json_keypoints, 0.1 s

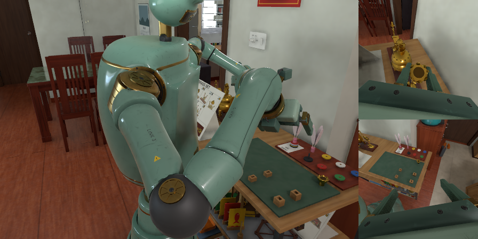R 409 -107 416, 38 62 -69, 92 -35 20, 110. L 230 773 256, -11 80 -58, 99 14 0, 36. Base. Camera 327 -772 720, -27 87 -41, 96 29 -1
{"right": {"points": [363.2, -180.4, 498.6, 349.6, -83.8, 403.2, 468.6, -129.4, 428.6]}, "left": {"points": [243.6, 676.8, 326.1, 257.7, 777.2, 256.1, 202.1, 769.3, 255.9]}, "base": [0.0, 0.0, 0.000]}

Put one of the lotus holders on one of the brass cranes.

{"right": {"points": [363.4, -180.5, 498.6, 349.8, -83.9, 403.1, 468.8, -129.5, 428.6]}, "left": {"points": [243.1, 677.7, 325.3, 252.4, 777.5, 255.3, 206.6, 770.9, 255.2]}, "base": [0.0, -0.1, 0.000]}
